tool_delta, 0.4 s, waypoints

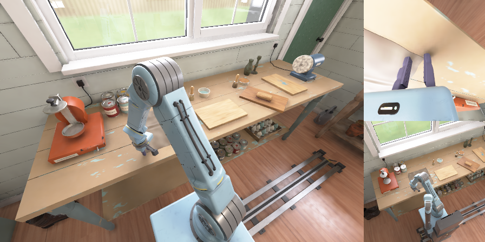R -198 632 399, 2 100 1, -37 1 -93, 27. Base. Camera 1526, 0 70 71, 100 0 0

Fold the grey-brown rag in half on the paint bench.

R501500500498500500486 B500499500
